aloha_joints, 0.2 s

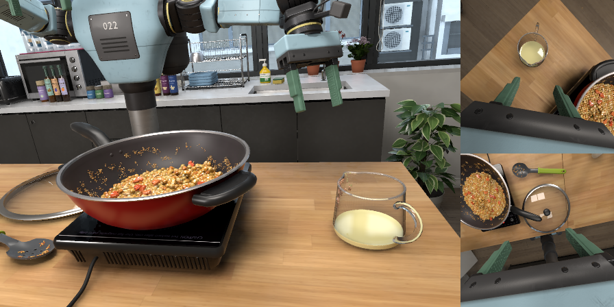R joints 106 3 -71 74 -78 113 -104, 421 27 433, 0 0 -100, 0 -100 0, 110. L joints 61 79 -56 87 72 -78 39, 466 584 219, 31 18 -93, 52 -85 1, 68. Torso joints 420. Camera 1081 549 349, -92 -20 -34, -19 98 -8
[1.064, 1.377, -0.981, 1.520, 1.252, -1.363, 0.672, 0.62, 1.858, 0.059, -1.240, 1.298, -1.369, 1.973, -1.814, 1.00, 0.420]

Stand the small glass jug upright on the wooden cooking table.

[1.072, 1.381, -0.976, 1.526, 1.263, -1.392, 0.668, 0.62, 1.858, 0.059, -1.240, 1.297, -1.369, 1.973, -1.815, 1.00, 0.420]
